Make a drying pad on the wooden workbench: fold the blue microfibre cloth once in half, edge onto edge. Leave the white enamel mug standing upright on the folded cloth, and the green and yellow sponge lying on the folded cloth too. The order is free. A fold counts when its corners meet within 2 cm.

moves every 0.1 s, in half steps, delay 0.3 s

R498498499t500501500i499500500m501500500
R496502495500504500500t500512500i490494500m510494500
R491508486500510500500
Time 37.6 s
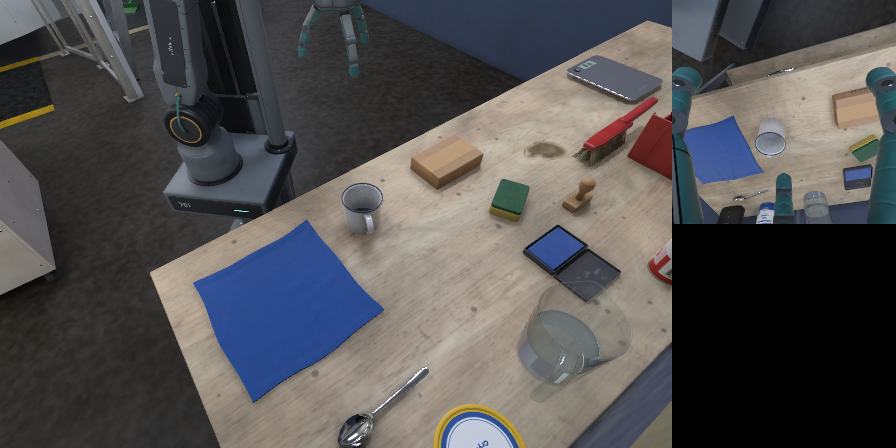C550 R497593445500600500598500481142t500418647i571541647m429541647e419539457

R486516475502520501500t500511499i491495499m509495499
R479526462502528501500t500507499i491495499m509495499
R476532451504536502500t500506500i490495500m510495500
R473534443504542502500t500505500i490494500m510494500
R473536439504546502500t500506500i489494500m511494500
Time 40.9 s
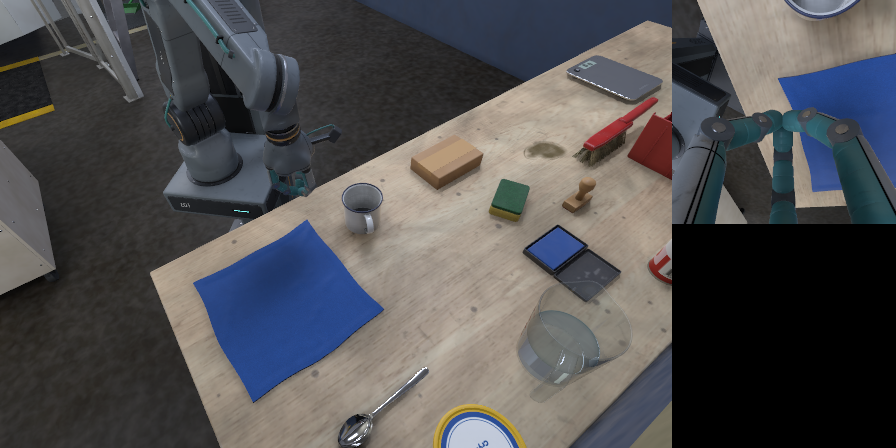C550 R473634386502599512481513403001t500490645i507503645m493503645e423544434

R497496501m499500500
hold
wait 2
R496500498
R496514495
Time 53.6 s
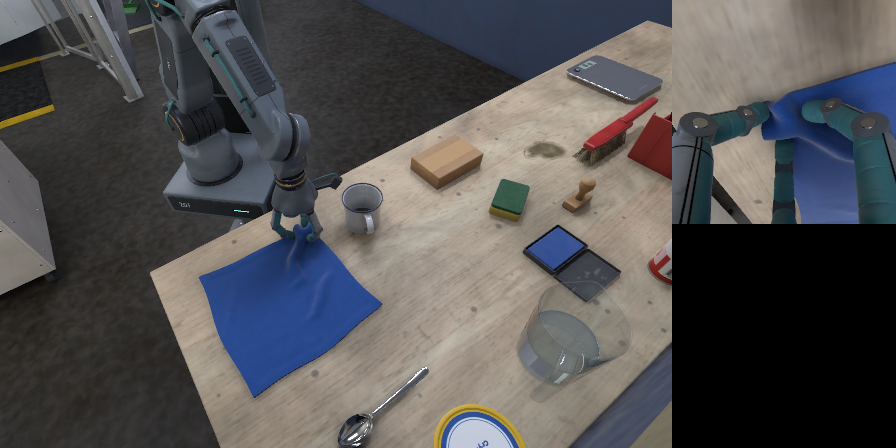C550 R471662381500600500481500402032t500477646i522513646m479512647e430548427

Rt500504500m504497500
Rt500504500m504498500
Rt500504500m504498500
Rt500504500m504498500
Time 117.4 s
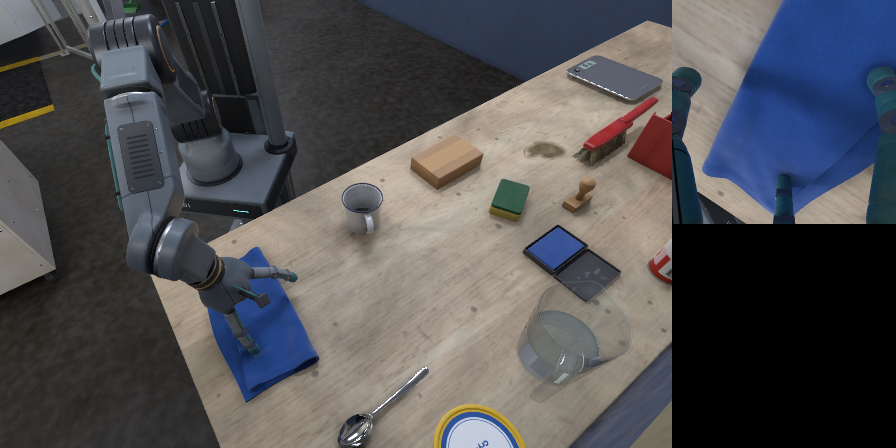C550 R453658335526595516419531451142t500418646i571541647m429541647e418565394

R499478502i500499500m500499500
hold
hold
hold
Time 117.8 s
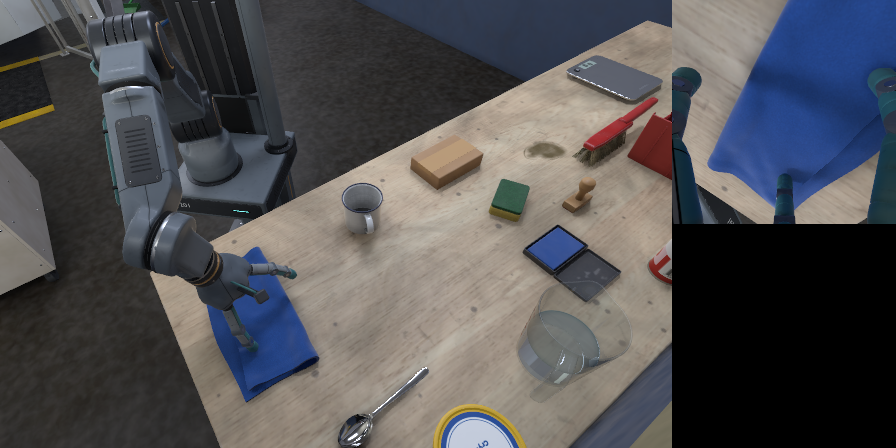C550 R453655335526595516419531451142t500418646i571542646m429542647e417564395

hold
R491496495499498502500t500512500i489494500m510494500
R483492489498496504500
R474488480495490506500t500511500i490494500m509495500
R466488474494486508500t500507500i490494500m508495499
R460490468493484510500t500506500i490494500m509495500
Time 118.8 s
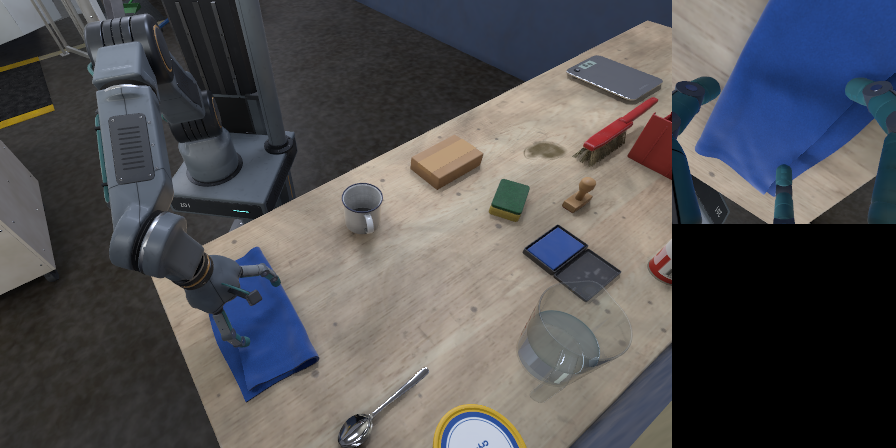C550 R448653331522597515421526445112t500434647i555531647m444532647e416565394

R462522473490478511500t500508500i490494500m510494500
R470524480491482509500t500508500i490494500m510494500
R476520485494486508500t500508500i489494500m510494500
R485512490495492504500t500508500i489494500m511494500
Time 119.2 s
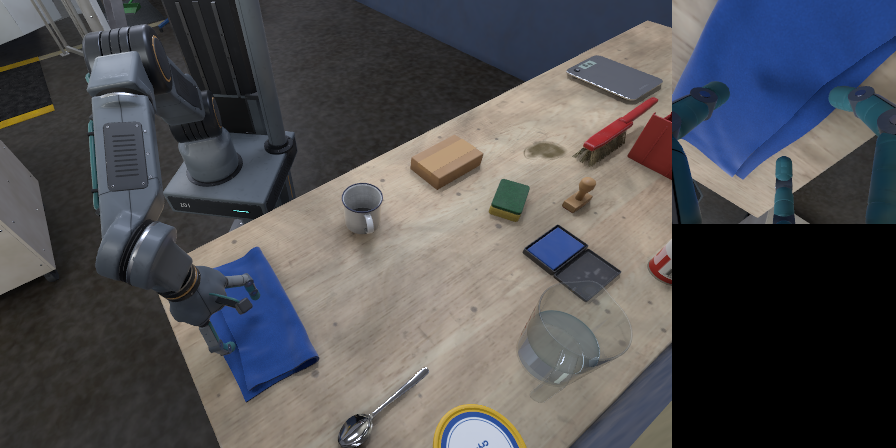C550 R441654325513598512426518435089t500442647i543525647m456526647e416567391

Rt500511500i489494500m511494500
Rt500512500i489494500m511494500
Rt500512500i489494500m511493500
Rt500513500i489494500m511493500
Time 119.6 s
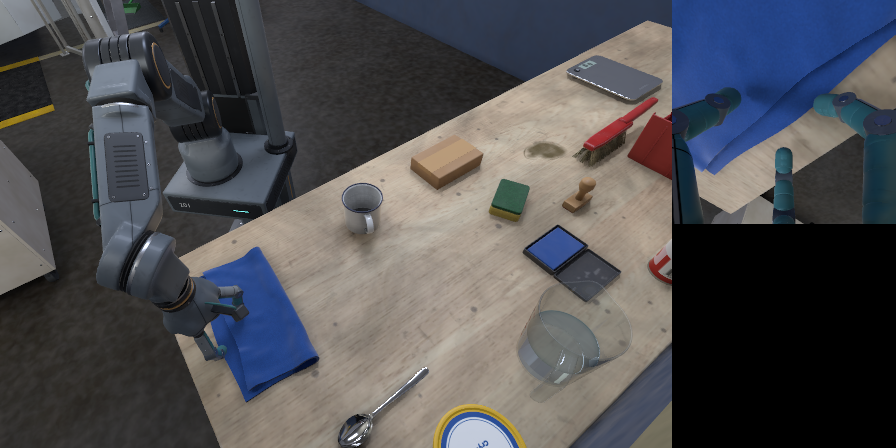C550 R437657322508599509432512428065t500452647i531518647m467519647e416569389

Rt500513500i489494500m512493500
Rt500513500i495497500m508496500
Rt500513499i495497499m506497499
Rt500493499m504498499
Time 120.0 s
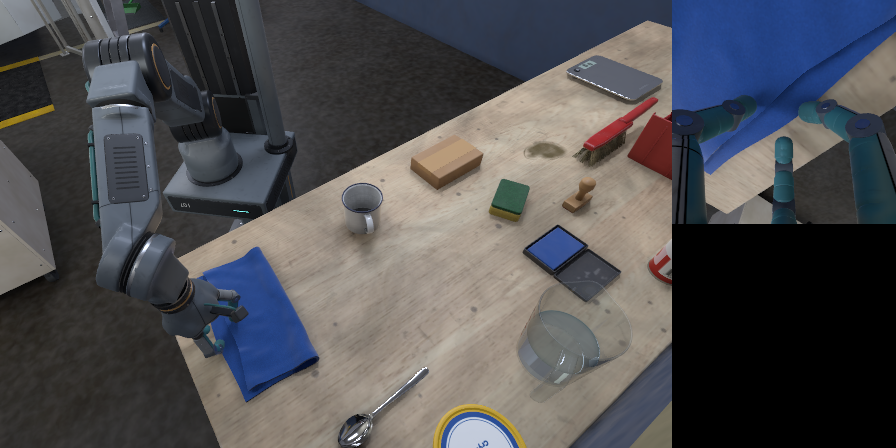C550 R436658322508599508432512427040t500465647i520512647m478512647e416569389

Rt500489500
Ri498499500
hold
hold
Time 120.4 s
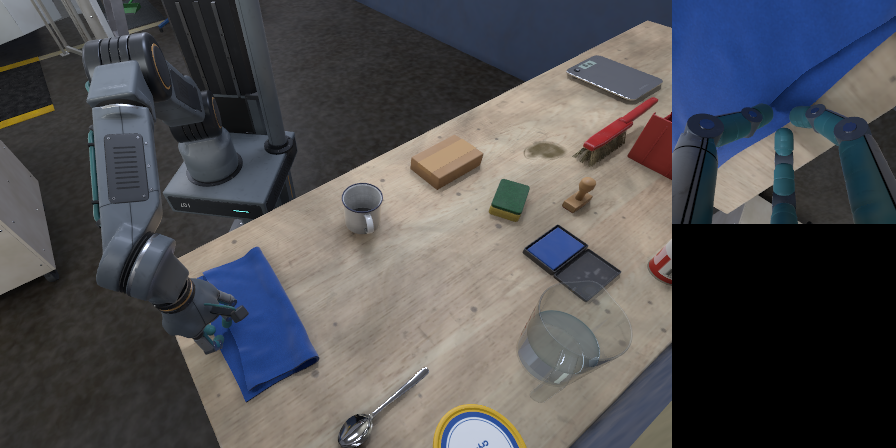C550 R436658322508599508432512427016t500479647i512507647m488507647e416569389

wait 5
R499504502497500501500
R499508502496500503500
R499514502
R497516501
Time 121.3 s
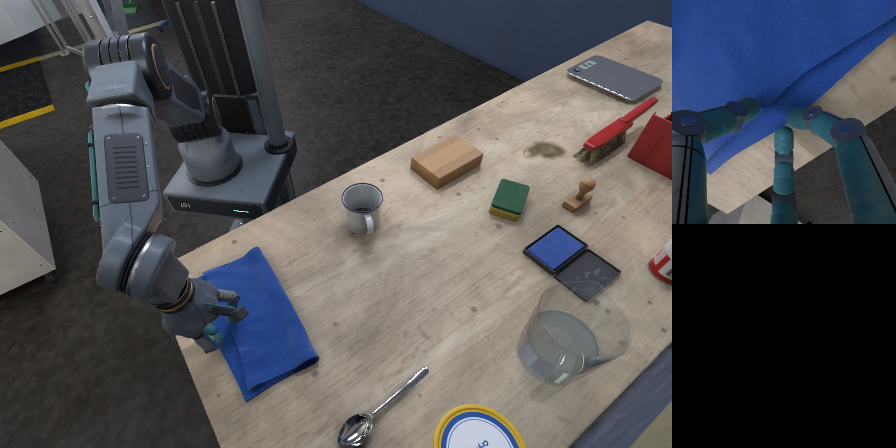C550 R436658322508599508432512427021t500468647i510506647m490506646e416569389

R497516501
R499514502
R498508504
R498506504
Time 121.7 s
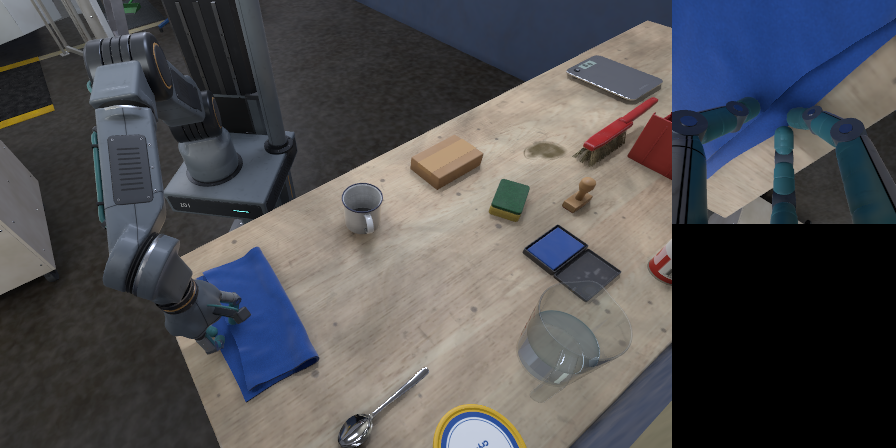C550 R436660322507600507432510427021t500468647i510506647m490506646e416569389

hold
hold
hold
Rt500511500
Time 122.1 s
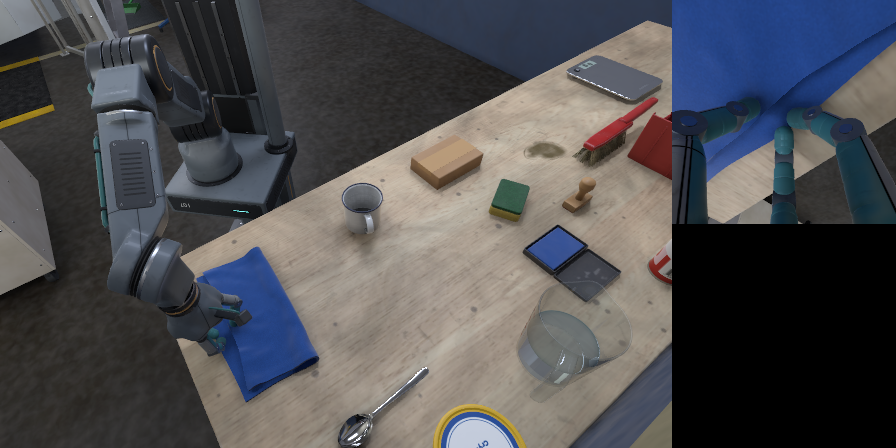C550 R436662322507600507432510427020t500468647i510506647m490506646e416569389

hold
hold
hold
hold
hold
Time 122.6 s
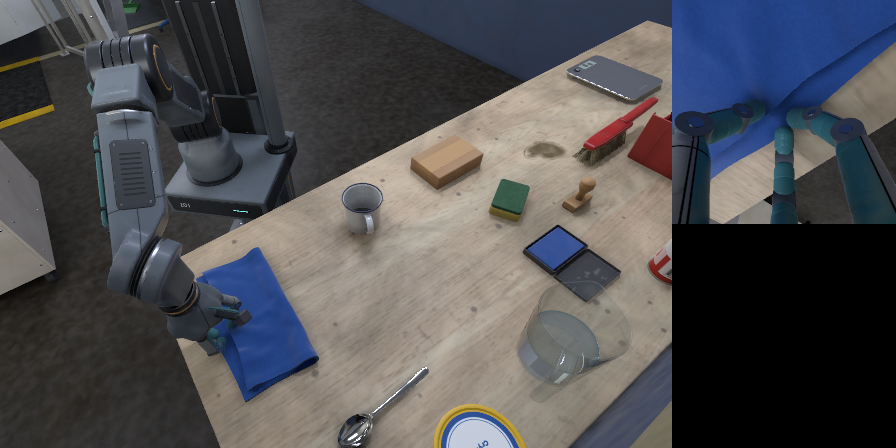C550 R436662322507600507432510427016t500475647i510506646m490506646e416569389

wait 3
R497490501
R497480501
R495472504499504502500
R492470512499508502500
R481470533500514500500
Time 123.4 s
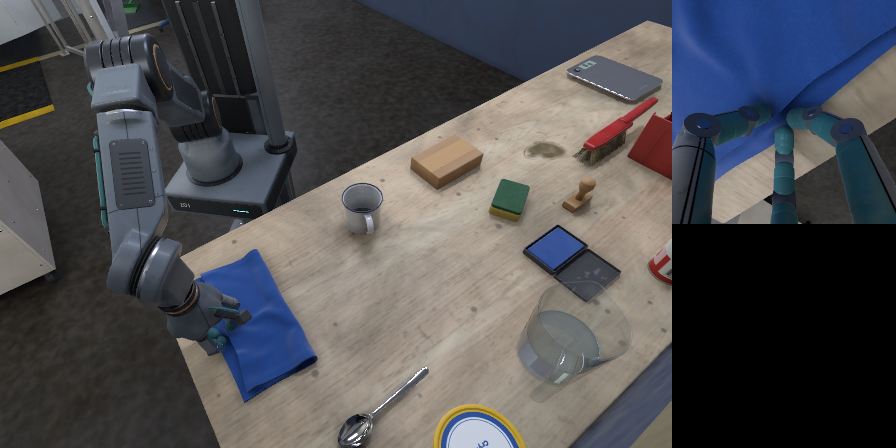C550 R436661322507600507432510427014t500478647i510506647m490506646e416569389

R468474553500518500500
R457480570500520500500
R451486576500520500500
R455492574500520500500
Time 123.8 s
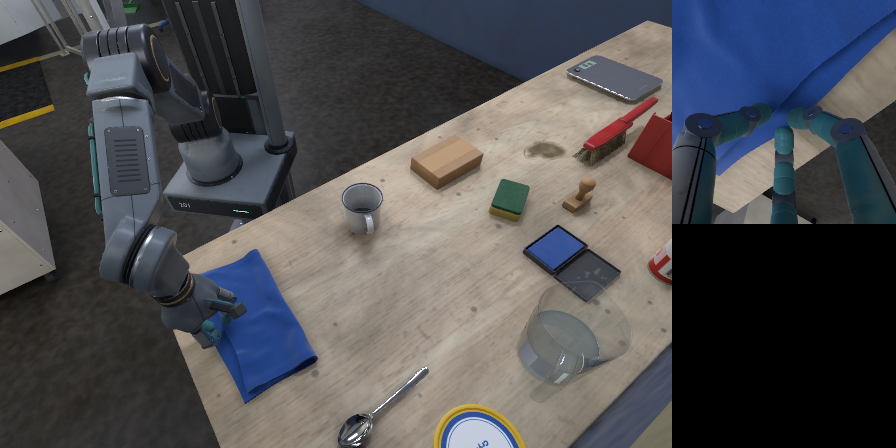C550 R435657324507600506429509431013t500479647i510506647m490506646e415567391

R456496567500520500500
R459498566500518500500
R459500566502518501500
R464502565502516501500
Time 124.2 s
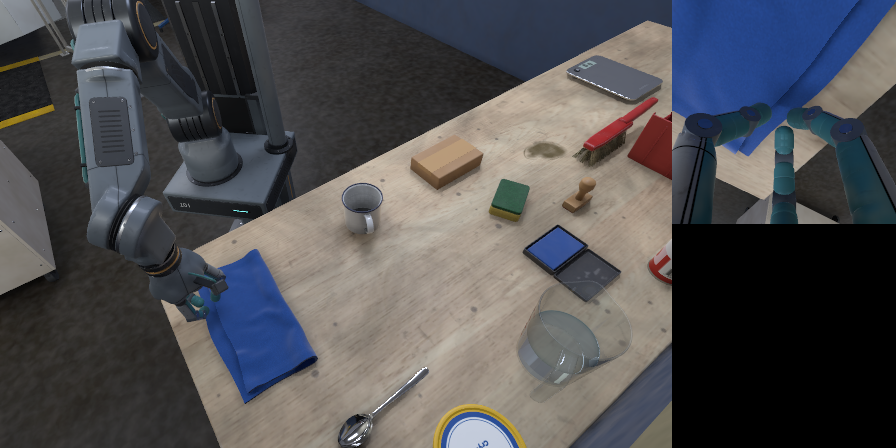C550 R427655336508600505421509439013t500479647i510506647m490506646e411558401

R468504558502516501500
R475506548500512500500
R481506537500510500500
R488504523
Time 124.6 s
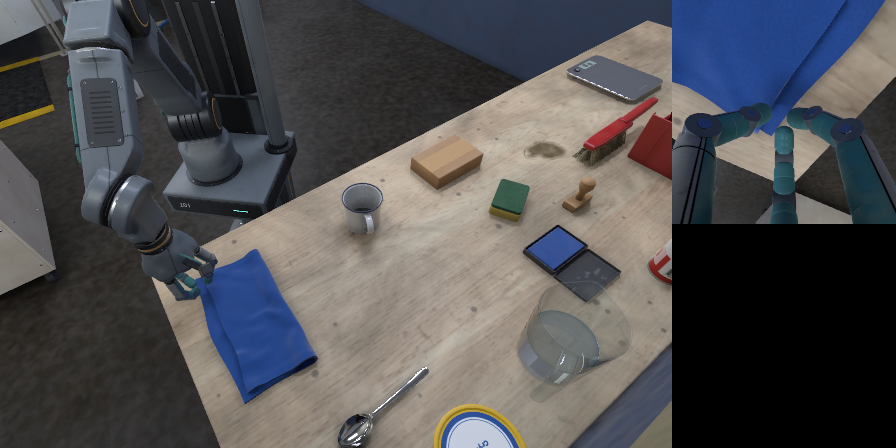C550 R422655345508600505416509446013t500479647i510506647m490506646e407552409

hold
hold
hold
hold
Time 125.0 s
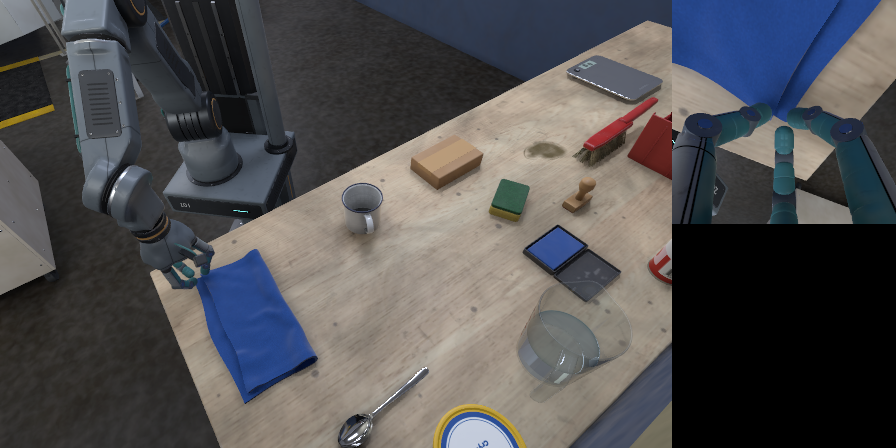C550 R418656351508600504413509452013t500479647i510506647m490506646e406549413

R500506500502494496500
R500514500503488495500
R500520500502488496500
R500522500501492498500
R500518500
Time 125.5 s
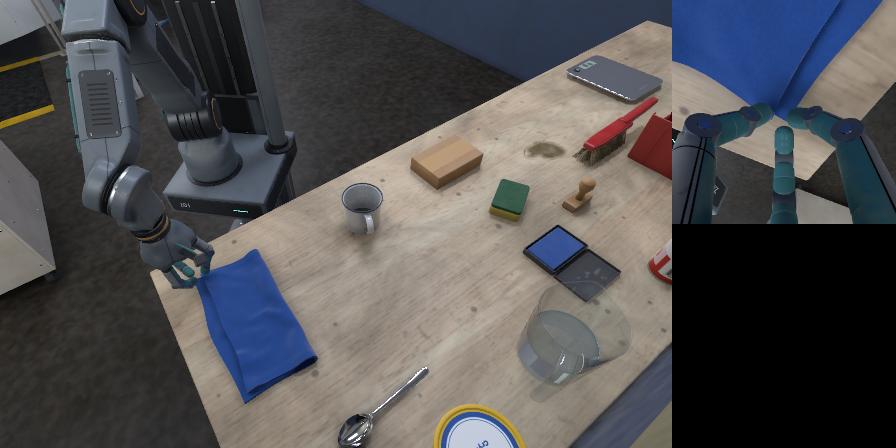C550 R418657352509600505414510451013t500479647i510506647m490506646e406549413

R500516500
R500512500
R500508500
hold
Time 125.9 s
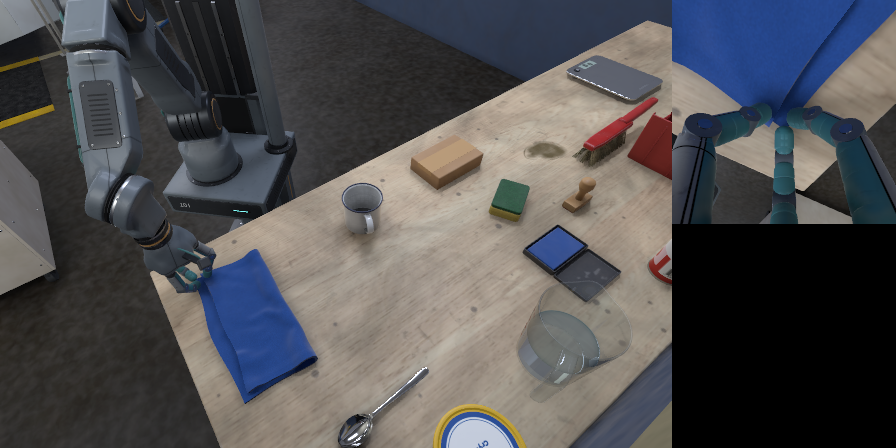C550 R419660352509599506416511447013t500479647i510506647m490506646e406551411

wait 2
Rt500508501
hold
Rt500509500
Rt500509498
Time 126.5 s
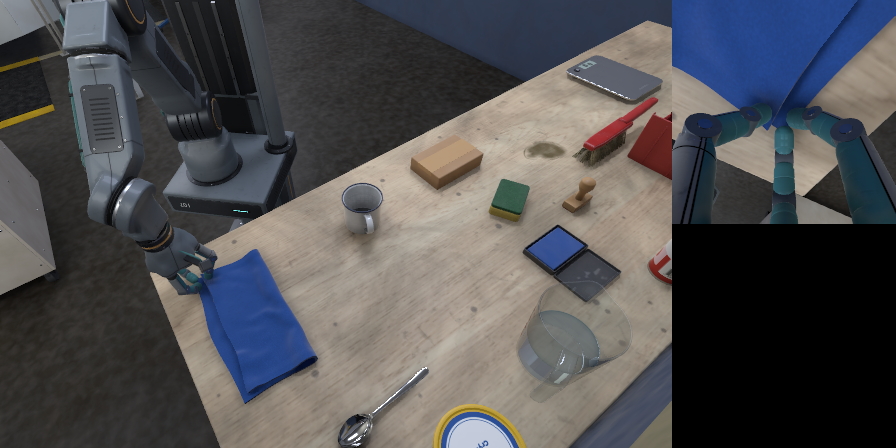C550 R419662351509599506416511447013t500479647i510506646m490506646e406551410

hold
Rt500505499
hold
hold
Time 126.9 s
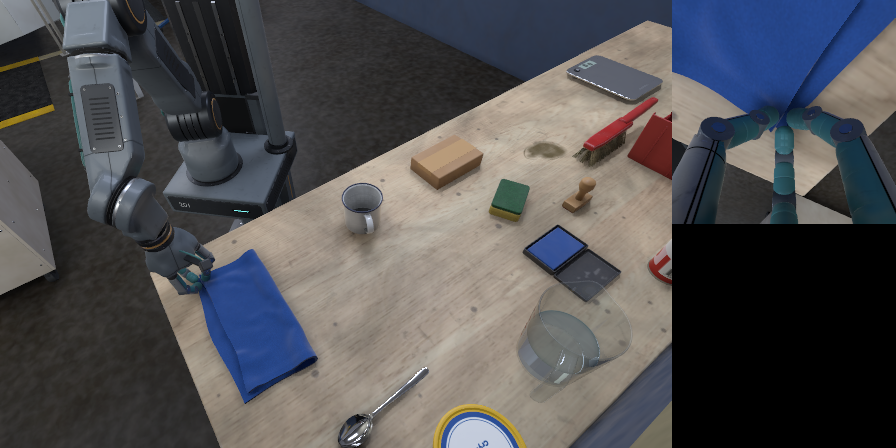C550 R419661351510599506416511447007t500487648i510506646m490506646e406551410

hold
R498500499
R498496499
R500490500
R499484502
R499478502
R499474502
R500478500
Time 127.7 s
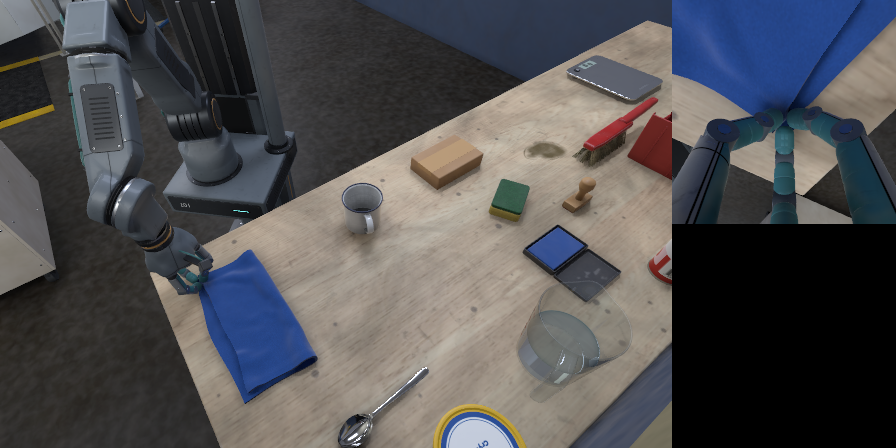C550 R419661351510599506416511447005t500490647i510506647m490506646e406551410

R500482500
hold
hold
R499496502
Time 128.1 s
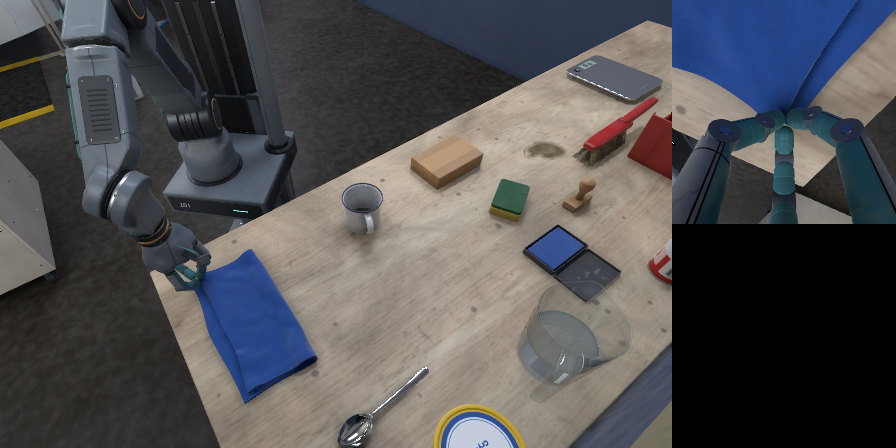C550 R419658351509599506416511447004t500492647i510506647m490506646e406550412

hold
hold
hold
R507482504501502498500t500487500i509505500m491505500
R516464504502506496500t500478500i519511500m481511500
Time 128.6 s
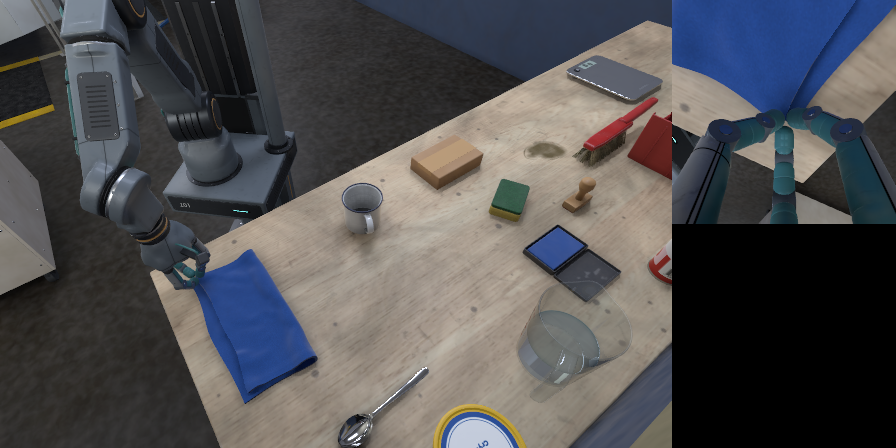C550 R419656351509599506416511447004t500492647i510506647m490506646e406550413

R529438509502510496500t500466500i529516500m472516500
R543422513503514495500t500465500i533519500m467519500
R559414517504516493500t500460500i535520500m465520500
R576414519505518491500t500459499i535520499m464520499
